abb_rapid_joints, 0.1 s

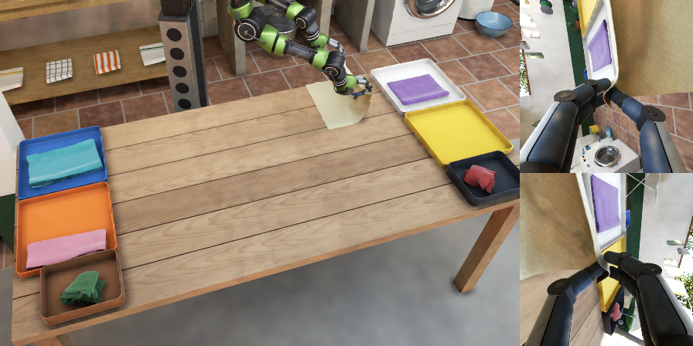R joints 10 16 62 15 -60 -42, 690 -233 150, 80 39 -45, 41 20 89, 0, tips 0 -8 145, 12 5 147, -12 6 147. L joints -31 3 77 -12 -60 30, 587 8 146, 89 -7 -46, -45 4 -89, 0, tips 0 8 146, 12 -3 147, -12 -4 148. Torso joints 835. Base. Camera 432 -1848 1393, -8 67 -74, 99 11 0
T_ROB_R: MoveAbsJ [10.4,15.8,61.9,15.5,-59.5,-41.9], vmax, fine, tool0;
T_ROB_R: g_MoveTo 0.0;
T_ROB_R: Set_thumb [0.0,-7.6,145.4];
T_ROB_R: Set_index [11.5,5.2,146.8];
T_ROB_R: Set_middle [-11.5,5.9,147.0];
T_ROB_L: MoveAbsJ [-30.5,3.5,77.1,-11.6,-60.2,29.9], vmax, fine, tool0;
T_ROB_L: g_MoveTo 0.0;
T_ROB_L: Set_thumb [0.0,8.3,145.9];
T_ROB_L: Set_index [11.5,-2.8,147.1];
T_ROB_L: Set_middle [-11.5,-3.9,147.7];
Set_torso [834.5];
Set_base [0.0,0.0,0.0];

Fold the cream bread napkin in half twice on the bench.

T_ROB_R: MoveAbsJ [9.3,18.8,56.5,14.3,-58.3,-40.8], vmax, fine, tool0;
T_ROB_R: Set_thumb [0.0,-0.2,142.4];
T_ROB_R: Set_index [11.5,-0.9,144.2];
T_ROB_R: Set_middle [-11.5,-0.7,144.3];
T_ROB_L: MoveAbsJ [-28.8,5.5,73.6,-10.0,-59.6,27.8], vmax, fine, tool0;
T_ROB_L: Set_thumb [0.0,-2.0,141.2];
T_ROB_L: Set_index [11.5,5.0,143.5];
T_ROB_L: Set_middle [-11.5,4.6,144.0];
